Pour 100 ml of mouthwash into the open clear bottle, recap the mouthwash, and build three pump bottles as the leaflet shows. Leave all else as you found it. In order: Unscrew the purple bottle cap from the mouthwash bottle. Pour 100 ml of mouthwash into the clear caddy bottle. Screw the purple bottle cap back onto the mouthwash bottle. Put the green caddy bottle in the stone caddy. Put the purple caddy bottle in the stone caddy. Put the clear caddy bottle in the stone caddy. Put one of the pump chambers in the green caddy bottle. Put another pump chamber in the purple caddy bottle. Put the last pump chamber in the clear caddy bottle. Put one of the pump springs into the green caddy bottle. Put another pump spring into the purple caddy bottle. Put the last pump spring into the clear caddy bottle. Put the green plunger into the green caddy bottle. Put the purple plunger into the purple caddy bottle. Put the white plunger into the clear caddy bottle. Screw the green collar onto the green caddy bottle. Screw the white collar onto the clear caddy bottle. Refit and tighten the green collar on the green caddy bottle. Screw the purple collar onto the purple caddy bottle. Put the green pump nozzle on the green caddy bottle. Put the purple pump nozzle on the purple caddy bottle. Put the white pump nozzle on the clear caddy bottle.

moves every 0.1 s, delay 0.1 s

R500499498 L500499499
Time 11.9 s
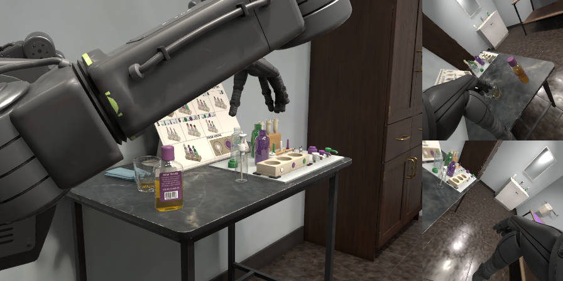C512 R520526454500600500581500558081t513490603i518589604m503589605r489590602l476588586e521484366 L424541515500600500418500442081t513510603i518411604m503410605r489410602l476412586e342529478

hold
Ri501500500r500491501l500498501
Rm501500500r500464495l502480506
Ri502500500m502500500r502446473l505455497
Rr502456456l506448473
Rl503467461
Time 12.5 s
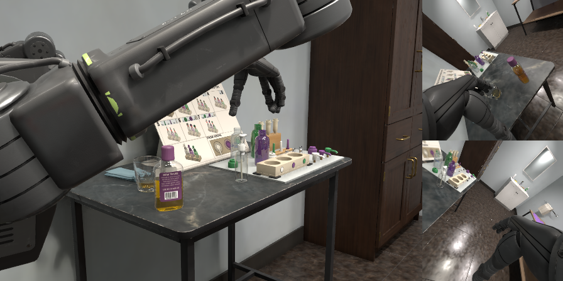C512 R520526454500600499581500558081t513490603i519589604m505589605r490543588l479554589e521484366 L424541515500600500418500442081t513510603i518411604m503410605r489410602l476412586e342529478

Rl502489470
Rl500500486
Rr500501496l501500495
R499497499l500501497 L499496498
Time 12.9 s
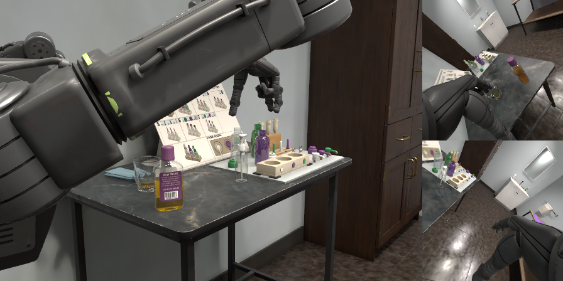C512 R520526454500600499581500558081t513489603i520589604m505589605r491533559l482532552e521484366 L424541515500600500418500442081t513510603i518411604m503410605r489410602l476412586e342529478

R499490499r500501497e500491501 L499489498e500491500
R499480499e500481501 L500480498e500481500
R500472499e500473501 L500473498e500472500
R500471498e500471501 L500471498e500470500
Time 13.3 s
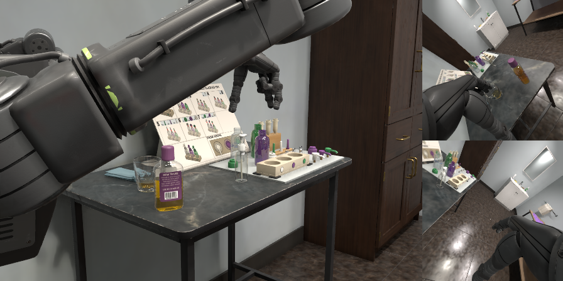C512 R520522454500600499581500558081t513489603i520589604m505589605r491534556l482533550e521480366 L424537515500600500418500442081t513510603i518411604m503410605r489410602l476412586e342525479

R500475498e500475501 L500474499e500473500
R500483498e500483501 L500483499e500482500
hold
hold
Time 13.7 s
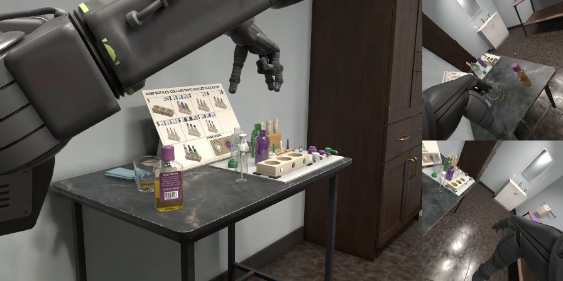C512 R520515454500600499581500558081t513489603i520589604m505589605r491534556l482533550e521473366 L424530515500600500418500442081t513510603i518411604m503410605r489410602l476412586e342518478

hold
hold
B500500501
B501498504
B503494509
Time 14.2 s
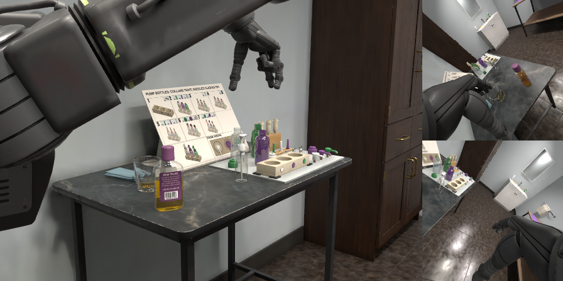C512 R520514454500600499581500558081t513489603i520589604m505589605r491534556l482533550e522473367 L424529515500600500419500442081t513510603i518411604m503410605r489410602l476412586e342518478

B505490515
R501500498 L501498498 B506487521
B508484526
B509481531
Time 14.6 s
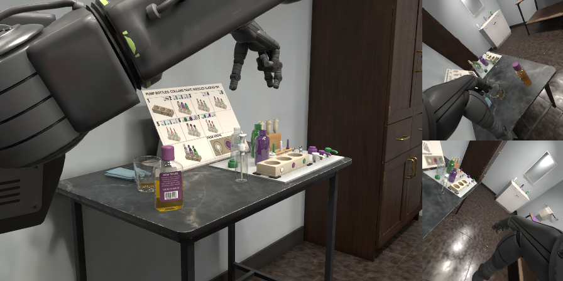C512 R520514457500600499578501562081t513489603i520589604m505589605r491534556l482533550e527473370 L421529513500600500422500438081t513510603i518411604m503410605r489410602l476412586e341518471

B511478537
B513475542
B515472547
B516469551
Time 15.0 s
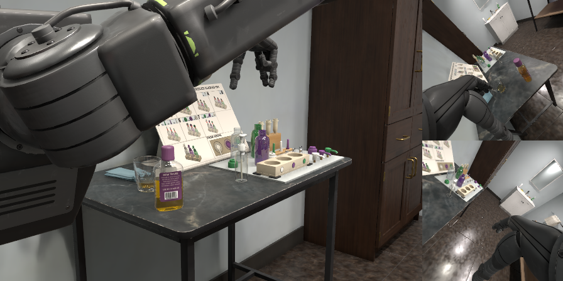C512 R519514464500600499571500571081t513489603i520589604m505589605r491534556l482533550e537473379 L415529508500600500429500429081t513510603i518411604m503410605r489410602l476412586e340518456

B517467556
L500499498 B519464560
B521462564
B522460568
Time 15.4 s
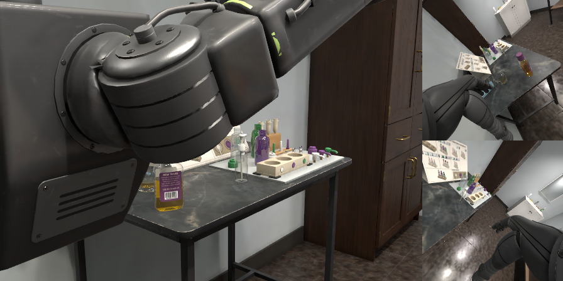C512 R517514473500600499557500582081t513489603i520589604m505589605r491534556l482533550e550473394 L407529499500600500442500418081t513510603i518411604m503410605r489410602l476412586e342518435

B523458572
B524456575
B525454577
B526453580
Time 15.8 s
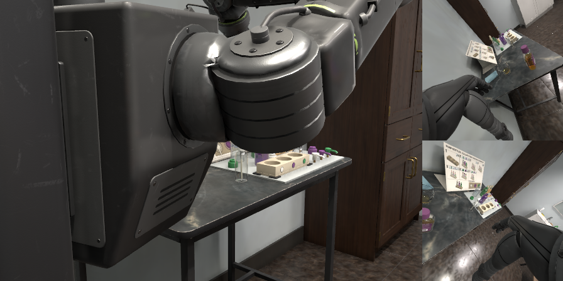C512 R512514485500600499538500592081t513489603i520589604m505589605r491534556l482533550e561473415 L399529487500600500461500408081t513510603i518411604m503410605r489410602l476412586e350518409

B527451582
B528450584
B528450585
B528450586
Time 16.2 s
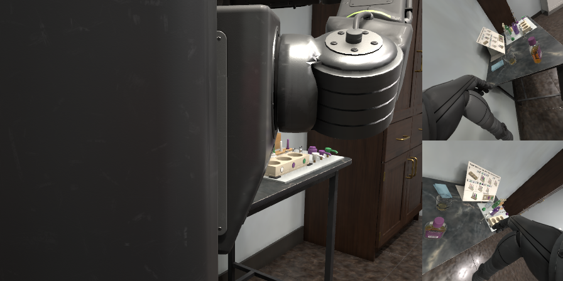C512 R504514497500600499515500599081t513489603i520589604m505589605r491534556l482533550e568473441 L394529470500600500485500401081t513510603i518411604m503410605r489410602l476412586e365518383

B529449587
B529449588
B529449587
B529449586
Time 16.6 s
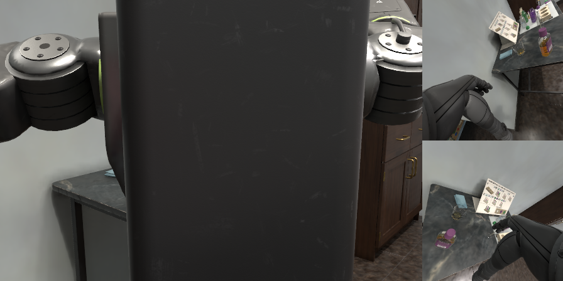C512 R492514506500600500489500599081t513489603i520589604m505589605r491534556l482533550e569473469 L392529452500600500511500401081t513510603i518411604m503410605r489410602l476412586e387518360

B529449586
B528450586
B527451584
B527452581
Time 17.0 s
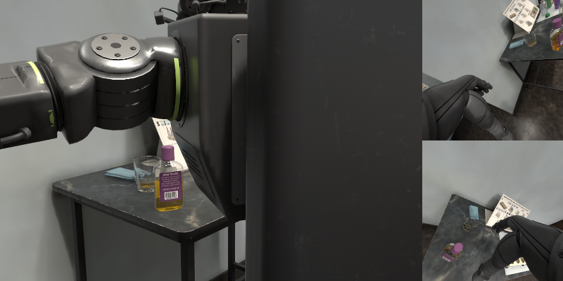C512 R478514513501600500464501593081t513489603i520589604m505589605r491534556l482533550e562473496 L396529435500600500536500407081t513510603i518411604m503410605r489410602l476412586e414518345

B526453579
B525455577
B524456574
B523458571
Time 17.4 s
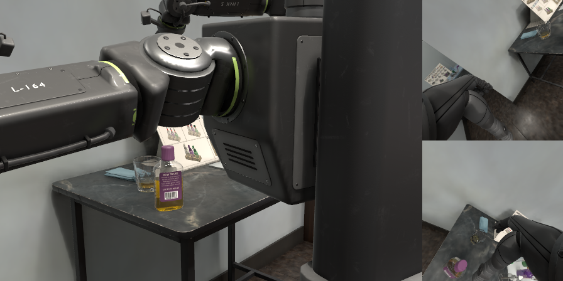C512 R465514515501600500443500582081t513489603i520589604m505589605r491534556l482533550e550473518 L402529420500600500557500418081t513510603i518411604m503410605r489410602l476412586e441518337

B522460568
B520462564
B519464560
B517467555
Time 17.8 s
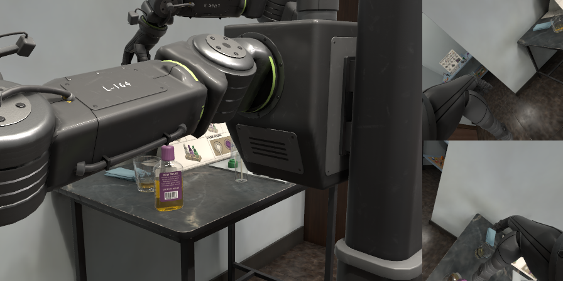C512 R453514515501600500428501569081t513489603i520589604m505589605r491534556l482533550e537473534 L411529409500600500572500431081t513510603i518411604m503410605r489410602l476412586e465518335

B516470550
B514473546
B513475542
B511478536
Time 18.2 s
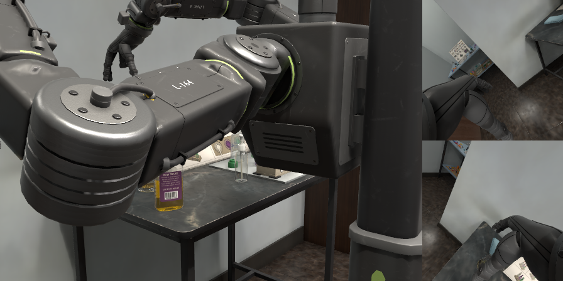C512 R445514513501600500418501558081t513489603i520589604m505589605r491534556l482533550e525473543 L418529402500600500581500442081t513510603i518411604m503410605r489410602l476412586e482518337

B509481530
B507485525
B506488520
B504491515
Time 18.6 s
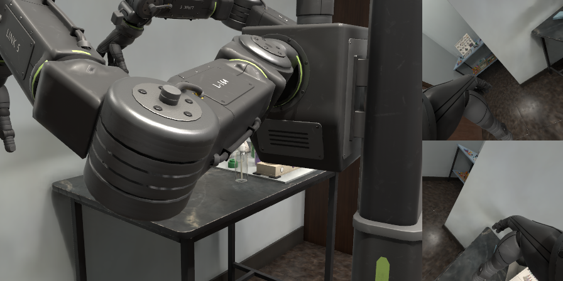C512 R440514511501600500414500551081t513489603i520589604m505589605r491534556l482533550e518473548 L423529399500600500586500449081t513510603i518411604m503410605r489410602l476412586e491518339

B503495509
hold
hold
hold
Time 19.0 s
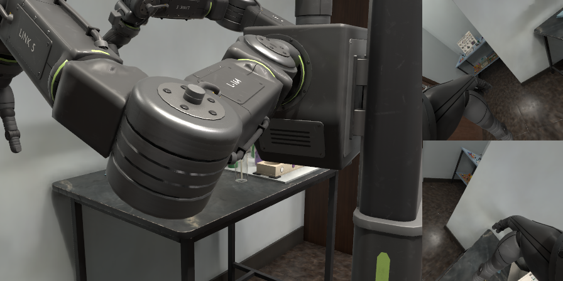C512 R438514510501600500413500549081t513489603i520589604m505589605r491534556l482533550e517473549 L424529398500600500587500451081t513510603i518411604m503410605r489410602l476412586e493518339

hold
hold
hold
L501501500501500499500
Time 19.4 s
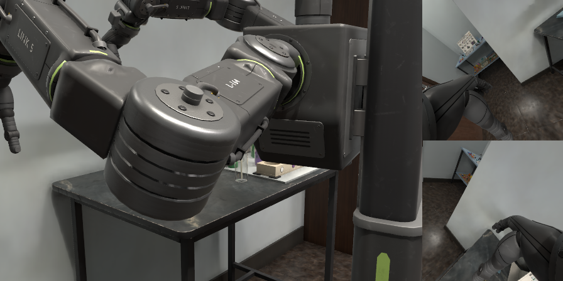C512 R439514510501600500413500549081t513489603i520589604m505589605r491534556l482533550e517473549 L424529398500600500587500451081t513510603i518411604m503410605r489410602l476412586e493518339

L501504500502500498500
L501510500504500496500e502507500
L501516500507500494500e503512501
L501522501510500491500e503518502
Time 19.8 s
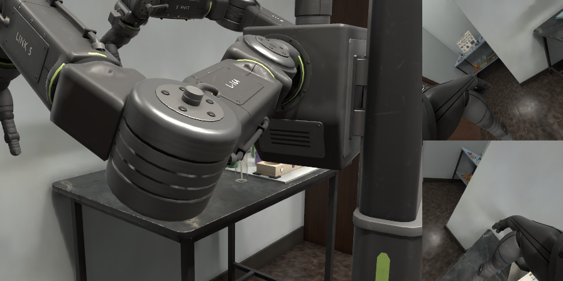C512 R439514510501600500413500549081t513489603i520589604m505589605r491534556l482533550e517473549 L424531398503600503587499451081t513510603i518411604m503410605r489410602l476412586e493520339

L501529503514501489500e505524503
L501534507517502487500e504528505
L502540514520502485500e502532508
L503544521523503484500e501536511
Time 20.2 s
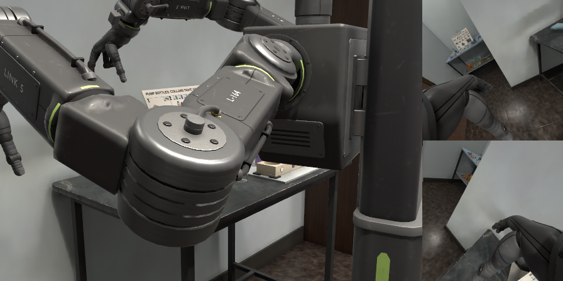C512 R439514510501600500413500549081t513489603i520589604m505589605r491534556l482533550e517473549 L425541400516597518586496449081t513510603i518411604m503410605r489410602l476412586e494528341

L504548530526504483500e498541516
L505550540528505482500e495544520
L506550552529506482500e491547526
L508547564530508482500e486547532
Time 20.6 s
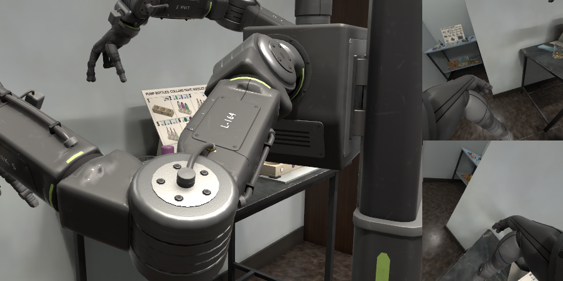C512 R439514510500600500413500549081t513489603i520589604m505589605r491534556l482533550e517473549 L426556410535583543583494444081t513510603i518411604m503410605r489410602l476412586e493541346

L510543576530509482500e482546538
L514538586529511482500e478543544
L518532593527512482500e474539548
L522526598525513483500e471533552
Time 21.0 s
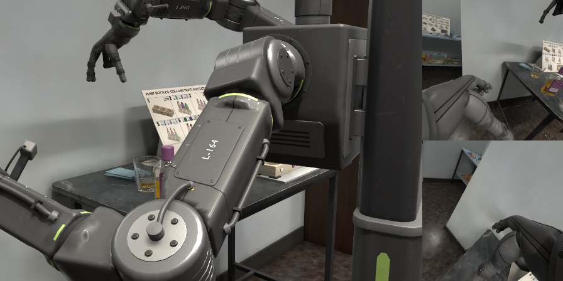C512 R438514510501600500413500549081t513489603i520589604m505589605r491534556l482533550e517473549 L429569435555557561575498434081t513510603i518411604m503410605r489410602l476412586e486555359

L526520600521514485500e469527554
L530514598517515487500e467520555
L534510594513515490500e467513554
L536507587509515492500e468506553
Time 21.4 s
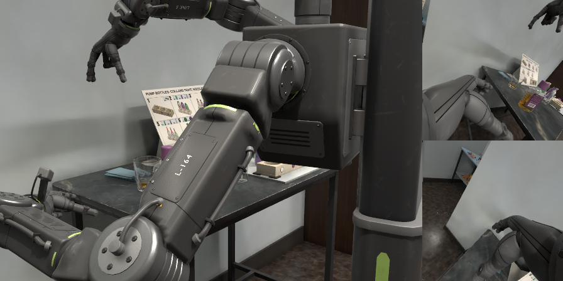C512 R438514510501600500413500549081t513489603i520589604m505589605r491534556l482533550e517473549 L437575466573531561563503422081t513510603i518411604m503410605r489410602l476412586e475563377

L537506578506514494500e470500550
L535506568503513496500e472496546
L533506557501511498500e475493541
L529506547499510499500e478491536
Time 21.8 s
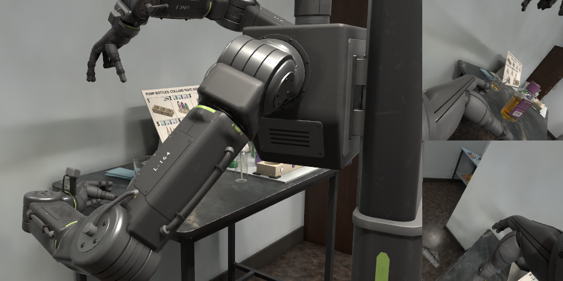C512 R439514511501600500413500549081t513489603i520589604m505589605r491534556l482533550e517473549 L448577491584521549550505413081t513510603i518411604m503410605r489410602l476412586e466562392

L524505537498508501500e482491530
L519504528498506501500e486491524
L514503519498504502500e489493518
L509502512499503501500e493495512
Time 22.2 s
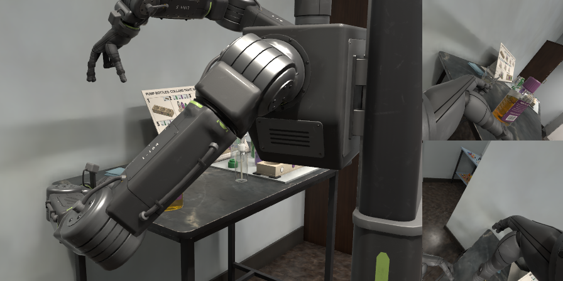C512 R439514511501600500413500549081t513489603i520589604m505589605r491534556l482533550e517473549 L455579503589521541541504409081t513510603i518411604m503410605r489410602l476412586e461560400

hold
hold
hold
hold
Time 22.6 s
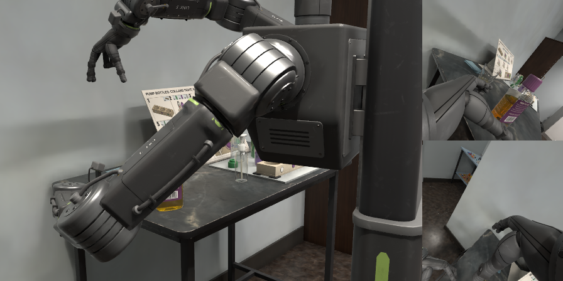C512 R439514511501600500413500549081t513489603i520589604m505589605r491534556l482533550e517473549 L457580505589522539539503408081t513510603i518411604m503410605r489410602l476412586e460559401

hold
L501499500
hold
L502498500
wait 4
R502501495497501500500
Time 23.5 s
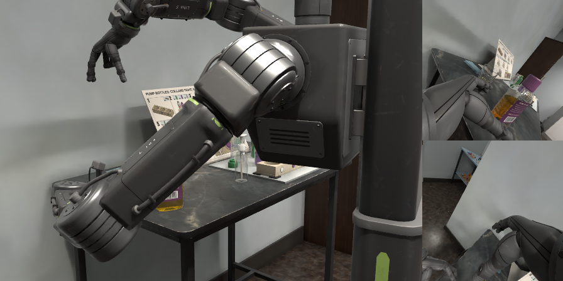C512 R439514511501600500413500549081t513489603i520589604m505589605r491534556l482533550e517473549 L457579505589522539539503408081t513510603i518411604m503410605r489410602l476412586e460559401

R504504485490503500500e499499499
R507508470479507499500e500497497
R511511454467513498500e500494496
R515511438455520495500e500493494
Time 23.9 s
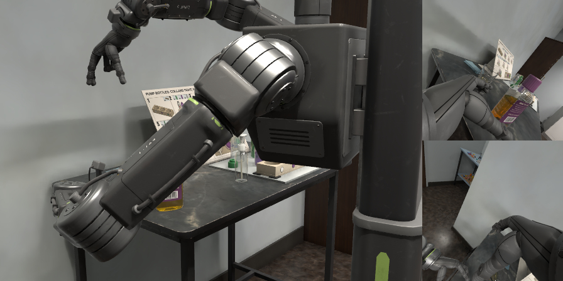C512 R440517502501598482416511553081t513489603i520589604m505589605r491534556l482533550e517472549 L457580505589522539539503408081t513510603i518411604m503410605r489410602l476412586e460559401

R519508426445529490500e501491493
R523502420437539482500e501490492
R524494419431549474500e502489492
R521486424428557465500e502488492
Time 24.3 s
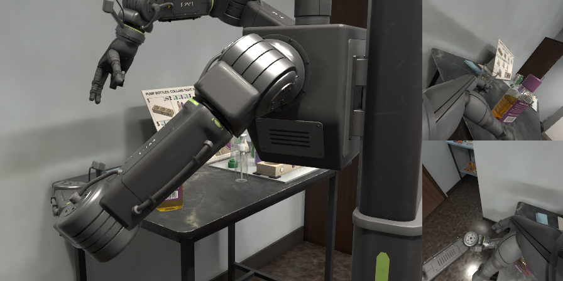C512 R447518476496568426444560558081t513489603i520589604m505589605r491534556l482533550e518468546 L457579505589522539539504408081t513510603i518411604m503410605r489410602l476412586e460559401

R515481435428564457500e502488492
R507479449431568449500e503489492
R500481465435569445500e503490492
R494486479440567444500e503491493
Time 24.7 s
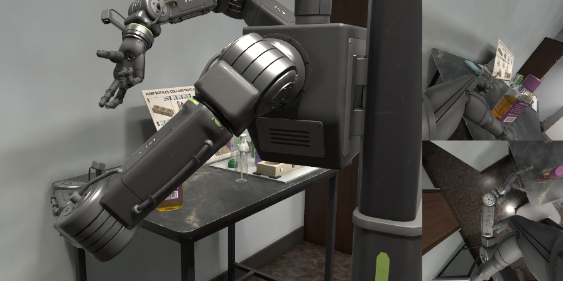C512 R449510456453514413517598507081t513489603i520589604m505589605r491534556l482533550e519463542 L457579505589522539539504408081t513510603i518411604m503410605r489410602l476412586e460559401

R490492491447562446500
R489498500454555452500
R490501505462546460500
R493503506472536469500
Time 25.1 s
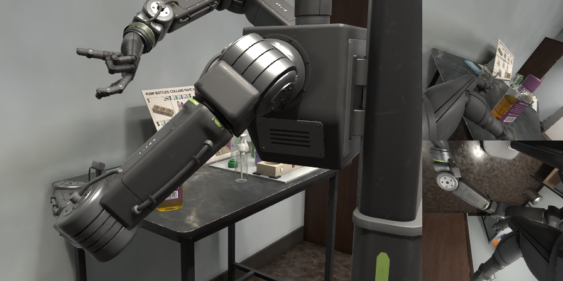C512 R444508456414516452547563437081t513489603i520589604m505589605r491534556l482533550e520461540 L457579505589522539539504408081t513510603i518411604m503410605r489410602l476412586e460559401

R496502505482524480500
R499501503
R501500502496505496500
hold
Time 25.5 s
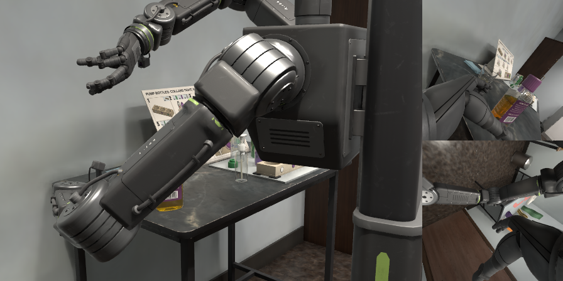C512 R442509457409525467541544420081t513489603i520589604m505589605r491534556l482533550e520459539 L457579505589522539539504408081t513510603i518411604m503410605r489410602l476412586e460559401

hold
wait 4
R502499500
R503499500
hold
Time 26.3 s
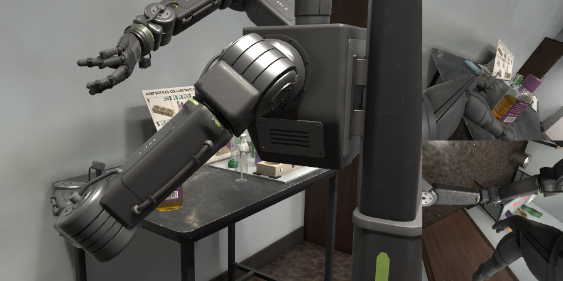C512 R442509458409525467541543420081t513489603i520589604m505589605r491534556l482533550e520459540 L457579505589522539539504408081t513510603i518411604m503410605r489410602l476412586e460559401

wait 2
R501499500
hold
R501499500499501499500
R500500502496505496500
R498502505489514489500
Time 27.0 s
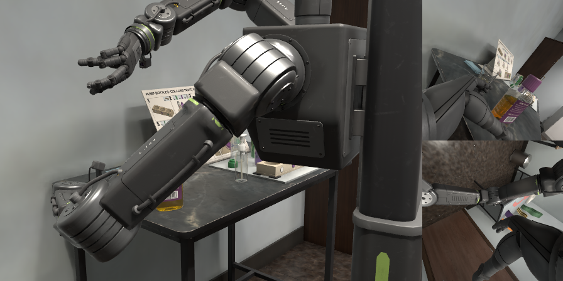C512 R443509458409526467541542419081t513489603i520589604m505589605r491534556l482533550e520459539 L457579505589522539539504408081t513510603i518411604m503410605r489410602l476412586e460559401

R496505509481525480500
R494509515472538471500
R493515523464550463500
R495521533456563458500e503492493
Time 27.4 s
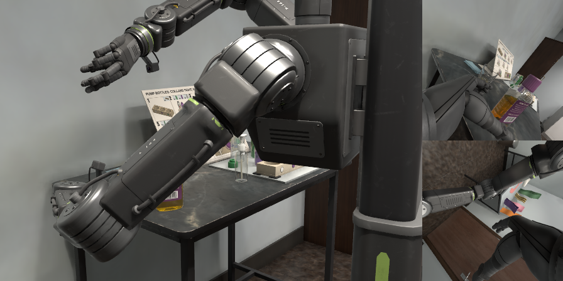C512 R441512461410542487521515404081t513489603i520589604m505589605r491534556l482533550e521458538 L457579505589522539539504408081t513510603i518411604m503410605r489410602l476412586e460559401

R498529544450574455500e504491492
R505535554447584455500e505490491
R515540562447593459500e505489490
R527543569450599464500e505489489
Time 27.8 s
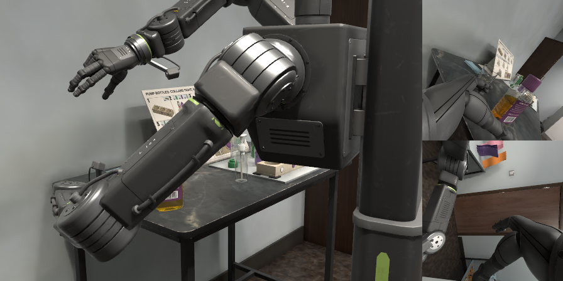C512 R441523476446583514440474424081t513489603i520589604m505589605r491534556l482533550e522455536 L457579505589522539539504408081t513510603i518411604m503410605r489410602l476412586e460559401

R539542572457602471500e506488488
R551538572466602478500e505488487
R559532567476597485500e505489487
R563524559486588489500e504491488
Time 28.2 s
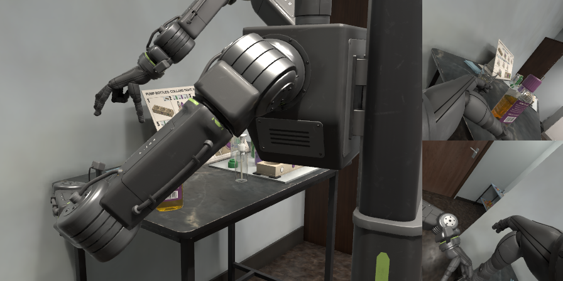C512 R453537498490599502406490533081t513489603i520589604m505589605r491534556l482533550e525452534 L457579505589522539539504408081t513510603i518411604m503410605r489410602l476412586e460559401

R561516549495576492500
R553509537500561494500
R541504525503544496500
R526502514503526497500
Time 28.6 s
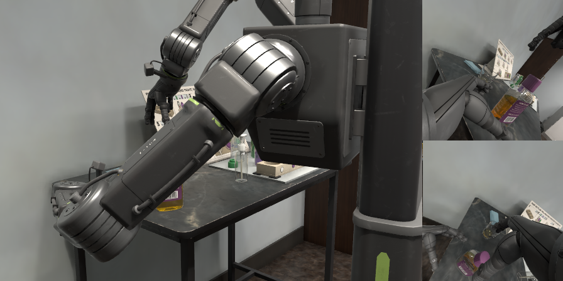C512 R472542514498600498460501592081t513489603i520589604m505589605r491534556l482533550e526450531 L457579505589522539539504408081t513510603i518411604m503410605r489410602l476412586e460559401

R514500507
hold
hold
hold
